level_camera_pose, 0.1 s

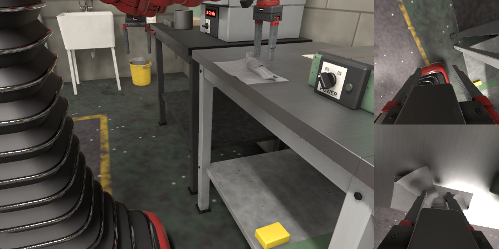R 232 178 823, 4 100 1, 42 -1 -91, 50. L -208 229 1156, 0 100 0, 100 0 2, 80. Camera 1087, 0 45 89, 100 1 0
R558544456504600501542499409050 L448557539500600500600500502080

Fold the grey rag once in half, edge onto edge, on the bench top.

R559545457500600500531499405050
